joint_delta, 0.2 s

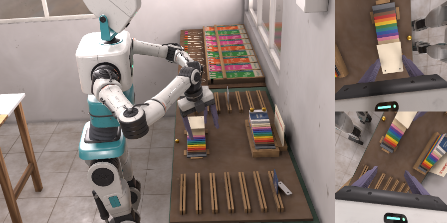R joints 76 71 -67 124 -92 87 -55, 413 -275 191, 19 14 -97, 94 27 22, 100. L joints 71 14 -81 97 72 -97 -14, 406 3 84, 0 0 -100, -100 9 0, 79. Torso joints 406. Base. Camera 263 -1727 1039, 1 89 -46, 100 -5 -7

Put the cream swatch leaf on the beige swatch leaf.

L498500499498499502499490 B500500500
